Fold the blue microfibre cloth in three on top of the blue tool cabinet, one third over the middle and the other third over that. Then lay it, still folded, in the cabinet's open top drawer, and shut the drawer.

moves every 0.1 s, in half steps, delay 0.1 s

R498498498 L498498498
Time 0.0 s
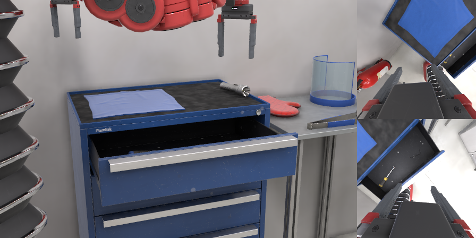C517 R541553572499600500590501456080e526491525 L406544630501600500590500456080e383482586

R500500498 L498502498
R500512498e499512504 L501512496e506512503
R500526498e499528504 L501526496e505526505
R499542496e499544504 L501542496e504544502
R498554498e499552504 L500554498e504552502
R498556498e499552504 L498556498e504552502
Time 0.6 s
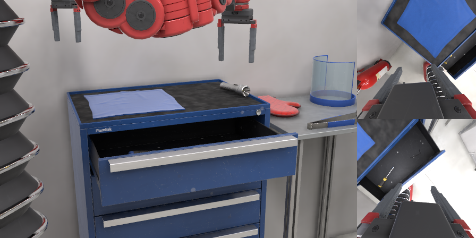C517 R542557572500600501590501456080e526495525 L406548630501600500590500456080e383486586

R500554498e499552504 L498554498e504552502
R501552496e501552504 L498552498e504552502
R499554496e501556504 L499554496e504556502
R499552496e499552504 L499552496e504554502
R498552498e499552504 L498552498e504552502
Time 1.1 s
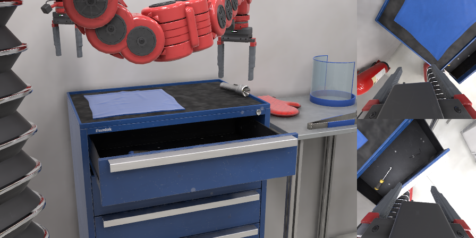C517 R542570572500600500590501456080e526507525 L406561630501600500590500456080e383498586

R500552498e501552504 L498552498e504552502
R498552498e501554504 L500552498e506552503
R498550498e499554504 L501550496e504554502
R498544498e499550504 L500544498e506550503
R501534496e501540504 L498532498e503540504
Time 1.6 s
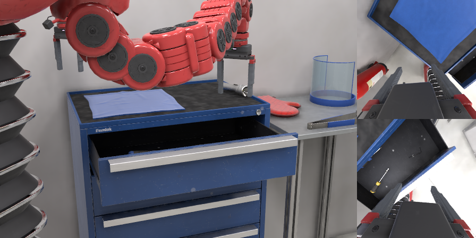C517 R541582572500600501590501456080e526519525 L406573630500600500590500456080e383510586

Re501522504 L498516498e505520505
hold
R498500498
hold
hold
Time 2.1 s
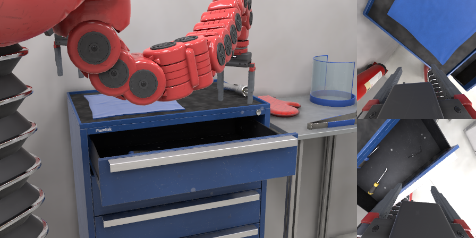C517 R542586572500600501590501456080e526525525 L406578630500600500590500456080e383515586

R478500513502496500500e489480509 L499500510504496499500
R456500527502492498497 L499500522506494499496e505506509
R437498538504488499500e462480525 L496500534510490499500
R428500541504486499495 L495504540510488497497
R421498548504484499500 L496504544512486498500
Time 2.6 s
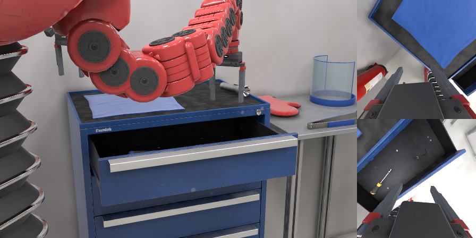C517 R534587577500600502592501460075e522522527 L406578634501600504591501460074e383516587

R413498553506482497500 L496500546514486498500e508512513
R404502556506482497500e440512545 L498502548516486498500
R402504558506482497495e435520548 L500502550517484496495e510516513
R400504560506480499500 L502506551517482496500e513522512
R400506556506478499500e434506546 L502510549519482496497e515538512
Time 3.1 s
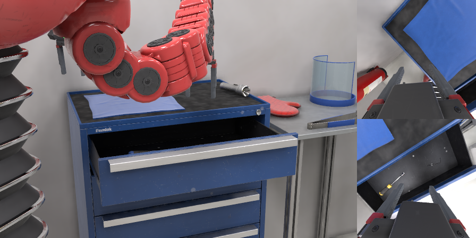C517 R514587590502600506596500473070e510523535 L405579645502599514595502470069e384517590

R401500552506478497500 L502508551519482496500
R401496548506478497495 L502508551521480497497
R398496543508476497500 L502510551521480497500
R398498541508476497500 L502514549521480497496
R400500540508476497497 L504514547521480497500
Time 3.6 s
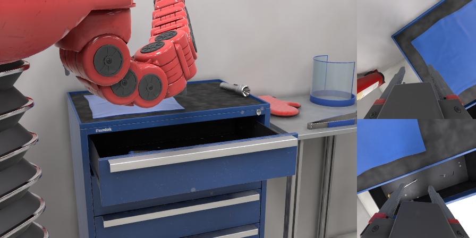C517 R492587601502599511599499490065e495523544 L406582657502596528599502485059e386523592

R403502536506476497495 L505516543521478497497
R403506534508474497500 L505514539521478497500
R405510530508474497497 L506514533521480497500
R410512523508476497500 L508514529521482497500
R415510515508478499500 L511516526518484498497
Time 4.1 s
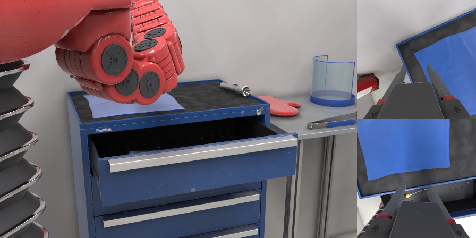C517 R469589610502599517599496511057e478523550 L407586667499591542600500502056e389527591

R420510514508478501500 L511518526514486500507
R422510512507480505496 L511522522510490501500
R426514511507480505500 L511524522508492501500
R427516507505482507500 L512526520508494501500
R431516503505482505500 L510526515508494501500
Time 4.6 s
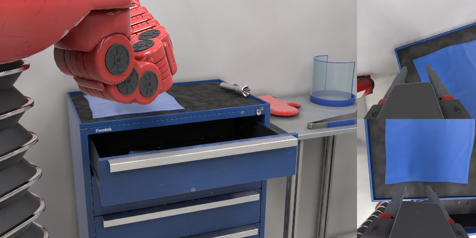C517 R453592613498598521597497524053e470526551 L409590673495587548600500510053e393528592

R436518500505484505497 L511528511506494501497
R442520499505484505507 L513526508506494501500
R448520495505486505500 L513524508506496501496
R452518494505486505500 L509522505506496501500
R459514493505486505500 L506520503506496501500
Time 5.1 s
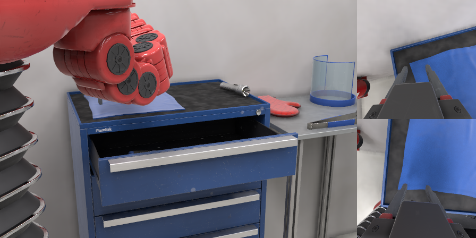C517 R440597614492597524593499536050e464530551 L411597676493585552599500514049e398531593

R465510492503488504500 L508516501506496501500
R469506492503490504503 L510512499506496501500
R479502493 L508508497
R491500495502496502495
hold
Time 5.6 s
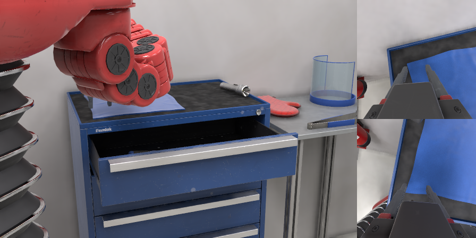C517 R432599613488596525590500543053e462533550 L413600677491583555599500516049e401533593

hold
R500496498500500500506
hold
hold
hold
